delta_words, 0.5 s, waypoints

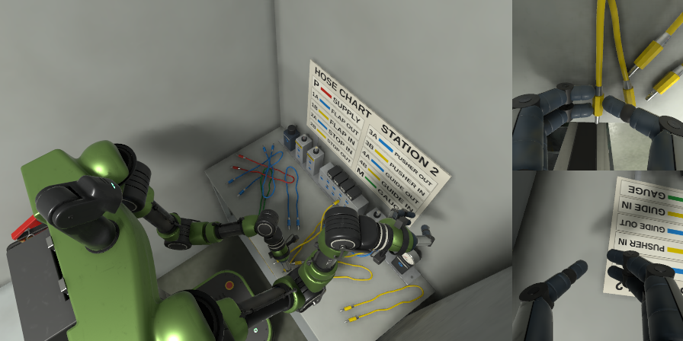R 317 784 306, 69 57 45, -65 21 73, 24, tips 0 -21 145, 12 20 147, -12 20 147. L -30 1264 368, 0 100 0, 49 0 -87, 8, tips 0 14 129, 12 -11 131, -12 -12 130. Base. Camera 1277, -8 85 52, 100 10 0

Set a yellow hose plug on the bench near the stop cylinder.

R right 0 open 1t500500500i500500500m500500500 L left 1 up 53 away 23 tipaway 4 cw 6 tipright 5 close 8t500494497i500504498m500504498 B500500500
